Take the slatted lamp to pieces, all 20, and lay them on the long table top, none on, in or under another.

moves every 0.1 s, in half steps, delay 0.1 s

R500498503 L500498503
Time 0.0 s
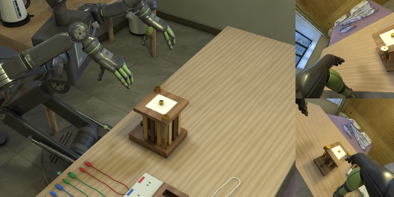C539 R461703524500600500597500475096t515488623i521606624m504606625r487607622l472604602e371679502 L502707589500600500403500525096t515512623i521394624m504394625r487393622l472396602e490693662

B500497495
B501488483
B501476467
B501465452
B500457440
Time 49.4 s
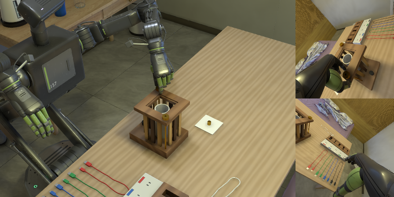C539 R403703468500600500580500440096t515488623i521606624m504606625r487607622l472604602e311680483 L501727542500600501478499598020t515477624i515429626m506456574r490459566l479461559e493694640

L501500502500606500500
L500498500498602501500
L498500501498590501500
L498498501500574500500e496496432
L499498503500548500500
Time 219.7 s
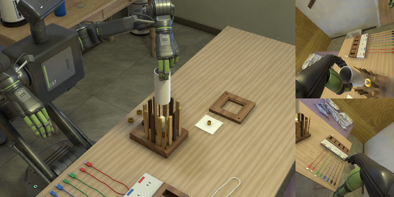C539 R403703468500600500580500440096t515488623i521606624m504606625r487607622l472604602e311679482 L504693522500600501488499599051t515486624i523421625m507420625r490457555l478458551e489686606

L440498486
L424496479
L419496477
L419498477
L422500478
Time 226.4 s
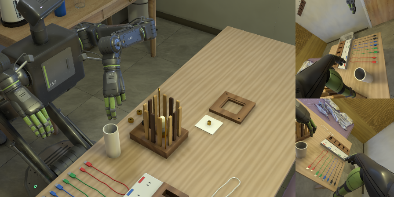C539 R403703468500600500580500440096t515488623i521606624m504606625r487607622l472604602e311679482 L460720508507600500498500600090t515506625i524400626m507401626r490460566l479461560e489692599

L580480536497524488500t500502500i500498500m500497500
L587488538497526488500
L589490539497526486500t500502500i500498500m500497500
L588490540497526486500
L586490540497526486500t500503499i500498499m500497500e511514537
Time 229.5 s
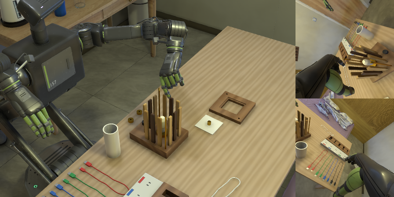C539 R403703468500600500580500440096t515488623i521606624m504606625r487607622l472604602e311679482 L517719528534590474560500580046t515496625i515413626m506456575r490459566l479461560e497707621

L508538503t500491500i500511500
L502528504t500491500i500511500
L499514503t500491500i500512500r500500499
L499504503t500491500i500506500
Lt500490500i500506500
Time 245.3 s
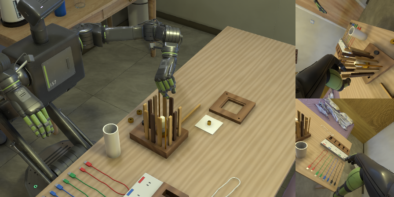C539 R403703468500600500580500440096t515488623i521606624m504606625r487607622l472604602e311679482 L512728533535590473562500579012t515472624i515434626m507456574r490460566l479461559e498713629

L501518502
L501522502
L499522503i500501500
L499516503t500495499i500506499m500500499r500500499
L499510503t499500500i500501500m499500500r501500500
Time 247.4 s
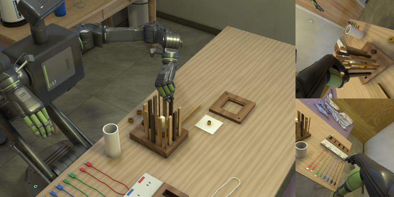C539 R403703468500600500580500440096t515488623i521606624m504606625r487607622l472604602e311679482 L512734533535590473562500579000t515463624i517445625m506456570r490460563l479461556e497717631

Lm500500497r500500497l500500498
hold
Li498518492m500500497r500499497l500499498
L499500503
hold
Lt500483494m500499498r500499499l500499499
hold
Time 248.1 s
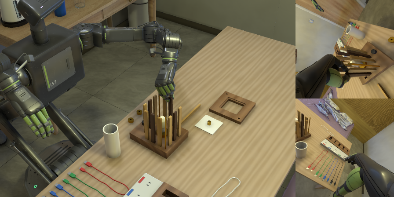C539 R403703468500600500580500440096t515488623i521606624m504606625r487607622l472604602e311679482 L512734533535590473561500579000t518463624i523446626m506455563r490459557l479459552e497717631

hold
L499496503t501483494r499499499l500499499
L499490503
L501482502
L499474503t501482494i497518492r500499500
L497466503
L497466503
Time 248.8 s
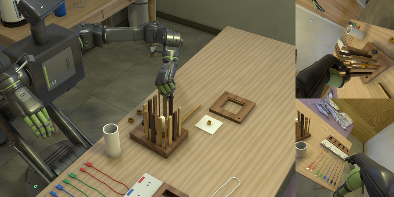C539 R403703468500600500580500440096t515488623i521606624m504606625r487607622l472604602e311679482 L513732534535590473562500579000t518463624i521446626m506455563r490458556l478458551e498716630

L506470508500496500500t505483493i503517493
L512472514500488500500e498480512
L519478525500478500500
L523486534500470500500
L524492538500466500500t504484494i500519492
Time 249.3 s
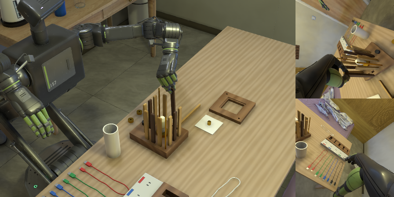C539 R403703468500600500580500440096t515488623i521606624m504606625r487607622l472604602e311680482 L515724537537590476554500584000t517462624i520445626m506455563r490457556l478458551e497711632

L524496538500464500500
L524498538500464500500
L524498538500464500500i503517493
L523502534500466504500
L522504532499468509500
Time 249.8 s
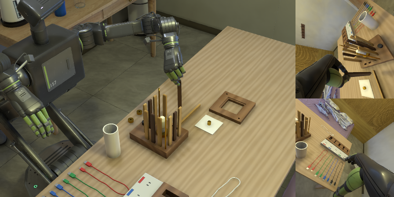C539 R403703468500600500580500440096t515488623i521606624m504606625r487607622l472604602e311680482 L522723547542590489524500597000t518462624i516445626m506455563r490457556l478458551e496710641

L520508528498472516500
L520510527498474522500
L519514525497476525500t501484494i503518493
L521514524495476524500
L521514526495474524500e497500514
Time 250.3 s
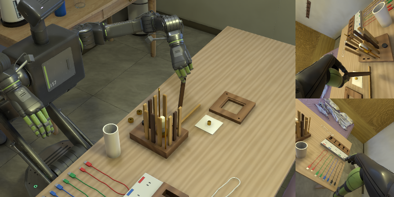C539 R403703468500600500580500440096t515488623i521606624m504606625r487607622l472604602e311680482 L527726555529596498497503600000t518462624i516445626m506455563r490457556l478458551e495711645

L520512527497474525500
L517512525497474525500
L517514525496476523500
L520512527496474523500
L520514527495474524500
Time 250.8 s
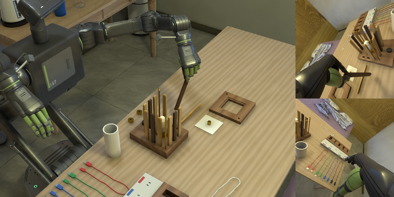C539 R403703468500600500580500440096t515488623i521606624m504606625r487607622l472604602e311679482 L531731561506600498473503596000t517462624i516445626m506455563r490457556l478458551e495712648

L516516524493476525500
L513520521492476523500
L510524520488476522500
L507526517485476521500
L507528517484476519500t501484494i504519492
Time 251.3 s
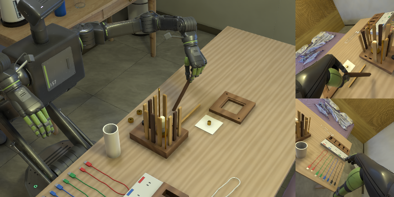C539 R403703468500600500580500440096t515488623i521606624m504606625r487607622l472604602e311679482 L535736567485598490451502587000t517462624i516445626m506455563r490457556l478458551e493715653

L504528516482478520500
L504530516482478520500
L505532517482476520500
L505530517482476520500
L504530516482476520500
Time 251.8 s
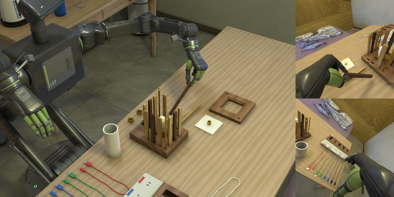C539 R403703469500600500580500440096t515488623i521606624m504606625r487607622l472604602e311679482 L536744570471591470432503574000t516462624i517445626m506455563r490457556l478458551e490720661

L503534514482478520500
L503538514484480519500
L501540508490486513500
L502538504
L500530500
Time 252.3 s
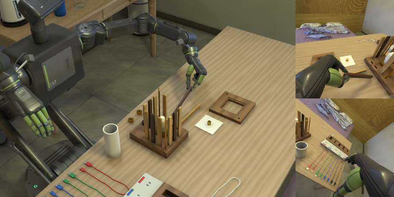C539 R403703469500600500580500440096t515488623i521606624m504606625r487607622l472604602e311679482 L537754573464580452420500559000t516462624i517445626m506455563r490457556l478458551e485724668

L500526500e500500500
L503528507
L508534514
L511540515
L510542513
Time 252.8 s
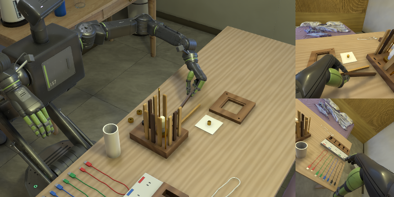C539 R403703469500600500580500440096t515488623i521606624m504606625r487607622l472604602e311679482 L538762575464580451419500559000t516462624i517445626m506455563r490457556l478458551e485725669

L506540510
L505538507
L502534504
L501528502
L501516502
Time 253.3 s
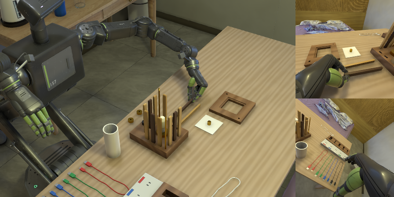C539 R403703469500600500580500440096t515488623i521606624m504606625r487607622l472604602e311679482 L540773577464580451419500559000t516462624i517445626m506455563r490457556l478458551e484729668

L498506501
hold
hold
L500498500
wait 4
L499498498
hold
hold
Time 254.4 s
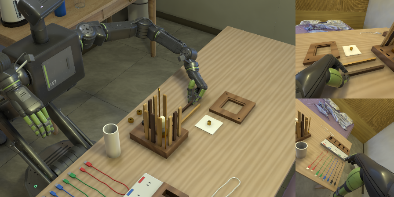C539 R403703469500600500580500440096t515488623i521606624m504606625r487607622l472604602e311679482 L540776577464580451419500559000t516462624i517445626m506455563r490457556l478458551e484730668

L500498500
hold
Lt501492498i501510497
Lt499500500i500501500
Lt500502500i500498500
Lt500503500i500496500
Lt500508500i499490499m500500502r500501502l500501501
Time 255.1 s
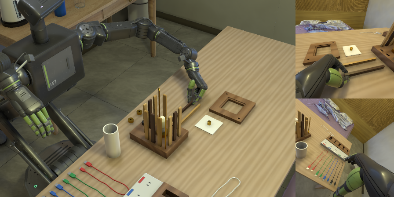C539 R403703469500600500580500440096t515488623i521606624m504606625r487607622l472604602e311679482 L540776577464580451419500559000t516465624i517443626m506455563r490457556l478458551e484730668

Lt500508500m500503504r500502504l501502505
Lt499504500i498495499m500500505r500501503l500501504
Li499499500m500502506r500501506l501502504
L500494500t499500500i499499500m500500507r500501505l500501504
L500486500t500501500r500501505l501501504
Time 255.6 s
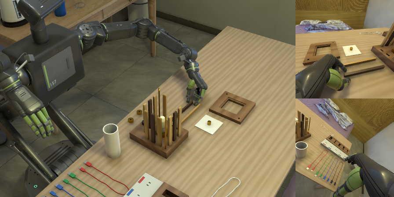C539 R403703469500600500580500440096t515488623i521606624m504606625r487607622l472604602e311679482 L540776577464580451419500559010t515471624i515435625m507457569r490459562l479461556e484730668

L500474500r500500502
L498460501m500499502r500500502l500500502
L498462501r500500501l500500501
L500478500
L499494498
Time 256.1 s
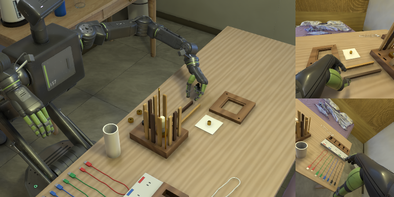C539 R403703469500600500580500440096t515488623i521606624m504606625r487607622l472604602e311679482 L540768577464580451419500559012t515472624i515434625m507456574r490460566l479461560e484728669

hold
hold
L496486495503506497500
L491470489506514493500
L485452480511522489500
L482440477514528486500e518478475
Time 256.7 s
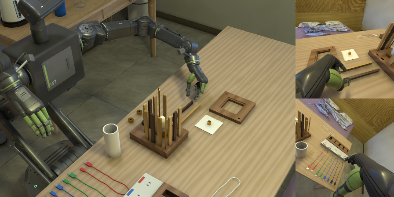C539 R403703469500600500580500440096t515488623i521606624m504606625r487607622l472604602e311679482 L539765576464582455422500563012t515472624i515434625m507456574r490460566l479461560e485727668

L481432475513530484500
L481434475513530484500
L481436475515530485500
L481438475515528485500
L477442470510530483500
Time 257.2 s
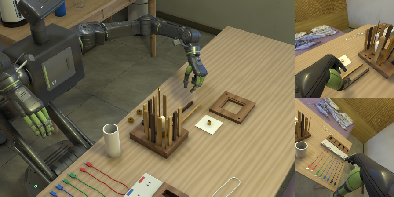C539 R403703469500600500580500440096t515488623i521606624m504606625r487607622l472604602e311679482 L535749571467591476442501582012t515472624i515434625m507456574r490460566l479461560e490722659

L473450470505530481500
L470454469502530480500
L470456469504530479500
L470458469504530479500
L467456468502530480500
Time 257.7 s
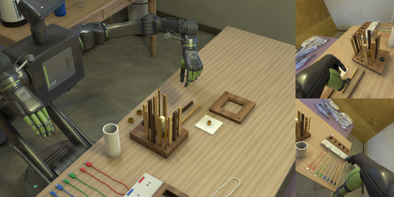C539 R403703469500600500580500440096t515488623i521606624m504606625r487607622l472604602e311679482 L528736563479597489467503594012t515472624i515434625m507456574r490460566l479461560e494717650

L470456469502528480500
L470456469504528479500e507472469
L467458468504530479500
L469460467503530481500
L471462471503528481500
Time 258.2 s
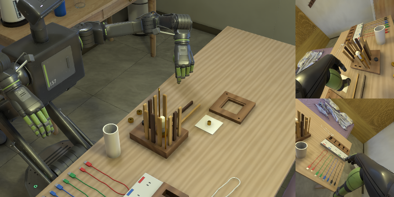C539 R403703468500600500580500440096t515488623i521606624m504606625r487607622l472604602e310679482 L521725554497600496495504600012t515472624i515434625m507456574r490460566l479461560e496711642

L469460472502528480500
L470468475500530478500
L476480478498530479500
L479492481494530481500
L478500483492530481500
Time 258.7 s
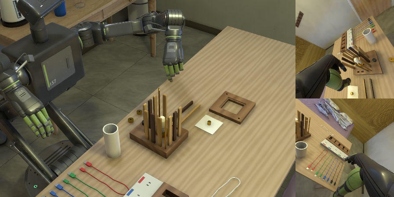C539 R403703468500600500580500440096t515488623i521606624m504606625r487607622l472604602e310679482 L514717547515599496523501597012t515472624i515434625m507456574r490460566l479461560e497706633

L479504485491528482500
L478504483491530482500
L481506484491530482500
L481508484491528482500e500508500
L482520488493524483500
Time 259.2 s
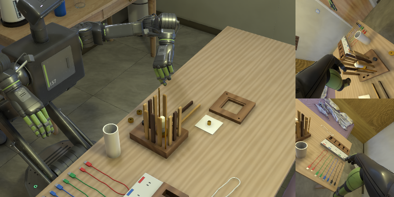C539 R403703468500600500580500440096t515488623i521606624m504606625r487607622l472604602e310679482 L509718541529594481549502587012t515472624i515434625m507456574r490460566l479461560e497709632

L485532491495520487500
L493538494495512493500
L497544499
L498528501
hold
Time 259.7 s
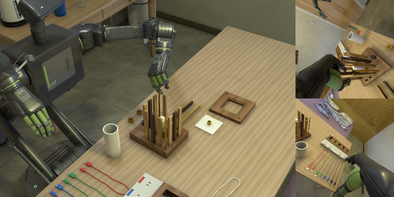C539 R403703468500600500580500440096t515488623i521606624m504606625r487607622l472604602e311679482 L506726538535590473562500579012t515472624i515434625m507456574r490460566l479461560e497715634

hold
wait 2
L501498502
L502498504
hold
hold
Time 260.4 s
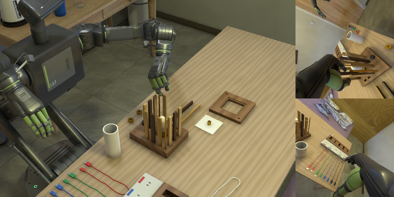C539 R403703468500600500580500440096t515488623i521606624m504606625r487607622l472604602e311679482 L506728538535590473562500579012t515472624i515434625m507456574r490460566l479461560e497715635

hold
L500510500
L502520499t500499500i500501500
L501524502t501494499i501506499m500500499r500500499l500500499
L502522504t500496500i500504500m499500500r500499500l501500500
L501516502t500496499i500504499r500500499l501500500
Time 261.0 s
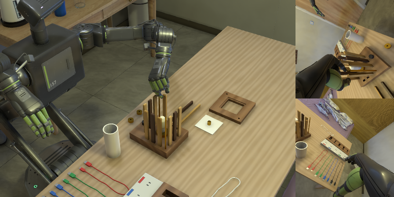C539 R403703468500600500580500440096t515488623i521606624m504606625r487607622l472604602e311679482 L506731538535590473562500579010t515471624i515435625m507456574r490460566l479461559e497717635

L499510503t499500500i500501500r500500501l500500501
L499506503t500495499i501505499r500500499l500500499
Lt500502501i500498501r500500501l499500500
Lt500495499i500504499m500500499r500500499l500500499
Lt500498501i500502501m501500500r500500501l500500501
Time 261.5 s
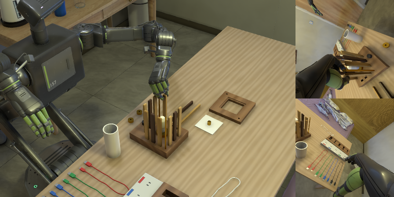C539 R403703468500600500580500440096t515488623i521606624m504606625r487607622l472604602e311679482 L506734538535590473562500579002t515466624i516440625m506456574r490460565l479461559e497719636

Lt500497500
Lt500498501i500503501m500500501
Lt500496500i501505500
Lt500497500
Lt500494498i501507498m500500499r500500499l500500499
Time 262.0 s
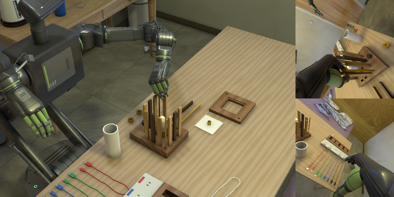C539 R403703468500600500580500440096t515488623i521606624m504606625r487607622l472604602e311679482 L506734538535590473562500579000t515464625i516443626m506456574r490460566l479461560e497719636

Lt501488495i502513494m500500497r500500497l501500497
Lt502483493i503517492
Lt502483493m500500497r500500497l501499497
Lt502483494m500500497r500500497l501500497
L501492502m500500497r500500497
